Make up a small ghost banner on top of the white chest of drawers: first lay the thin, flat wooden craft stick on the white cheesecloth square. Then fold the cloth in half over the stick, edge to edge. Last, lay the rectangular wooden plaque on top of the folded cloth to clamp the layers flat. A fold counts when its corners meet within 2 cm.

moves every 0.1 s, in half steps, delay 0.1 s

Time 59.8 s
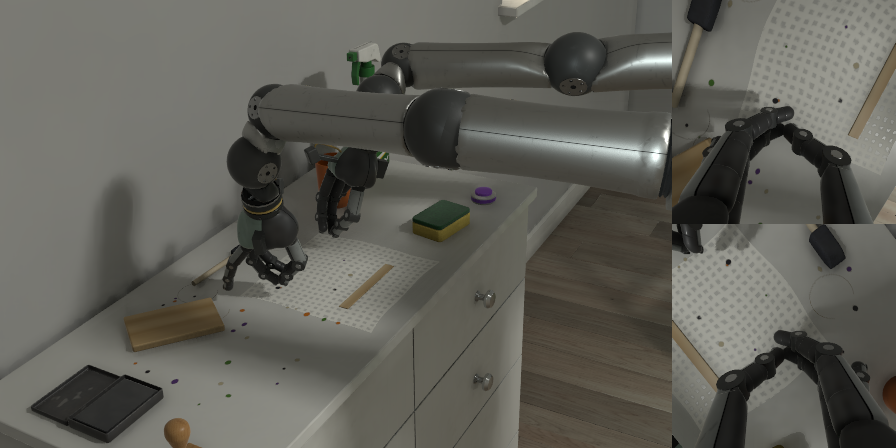C526 R488680612465593487460498592000t500492644i523498644m500506647r477587641e588610608 L465679571505596527597502475000t500507644i523501644m500494647r477423645e526597511

Re494480485 L508498499
R508496499500500500500e496490492
hold
hold
R511494499501500498500t500504498i500502500m500494497r500501499 L518494500499502502500t500496498i500498501m500506498r500498499
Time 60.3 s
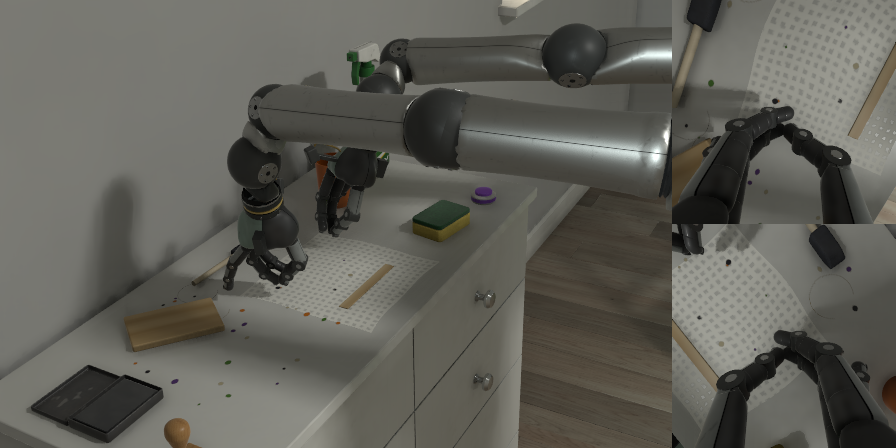C526 R488680612465593486460498592000t500492644i523498644m500506647r477587641e587607606 L465680572505596527597502475000t500507644i523501644m500494647r477423645e526597511

R514492499503498497500t500495500i500512502m500504499r500507495e496486492 L531490500495504503500t500505500i500488502m500496499r500490495
R514486499504496495500t500484501i500523503m500516500r500508494e495482493 L547484503490508505500t500516501i500477503m500484500r500484491
R518486500504496493500t500480501i500523502m500516500r500510493 L563484506488514505500t500520501i500477502m500480500r500481488
R524486499506494490500i500518500m500517500r500510492 L570486510486516504500i500482500r500484489
R526484501509492486500i500510500r500508493e502492501 L575490511483516504500t500510500i500490500m500491500r500490492e506478508
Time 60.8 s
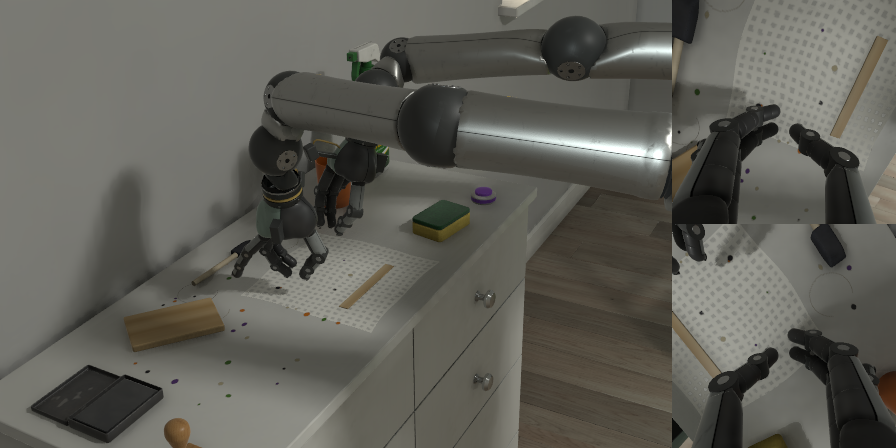C526 R490678612470595488457498590023t500478645i523520647m500519647r477596634e586602604 L476677573504598519594503467025t500522645i523480647m500479647r477405635e523592504

R526486501509490484500e500504506 L576500512483516504500e509478518
R527488502509490484500r500502498e500508503 L575508514483516504500e512480526
R527492502509490484500e500512500 L569516511485516506500e514484533
R524496502509490484500e498518499 L562520508486514504500r500498498
R524500499509490484500e498520493 L546526505490510502500
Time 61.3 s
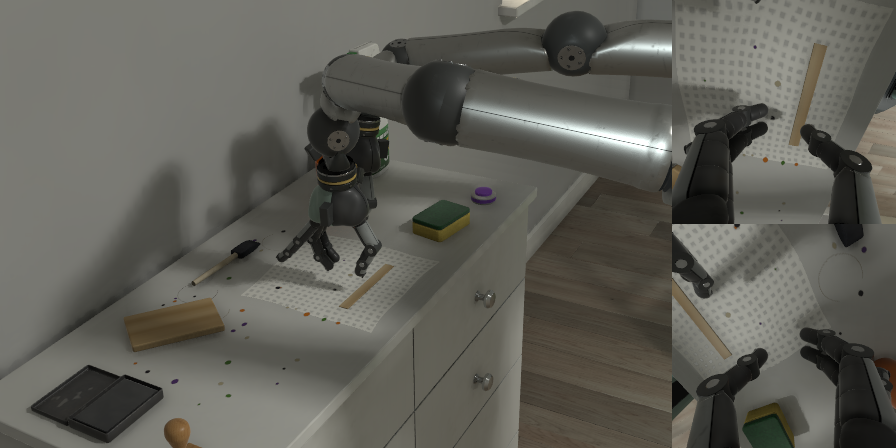C526 R496675612486599493448499586038t500472645i523527647m500527647r477602629e586603604 L495679576500600504588502453038t500528645i523473647m500473647r477402633e526587508

R523502501509492486500e498524490 L529528503493506502500r500498498
R521504500508494488500e498526490 L516526500
R517502499506494490500e499518492 L507522501r500498498
R514502499505496494500e498518490 L503514500
R511502499504498495500e501514496 L503506500
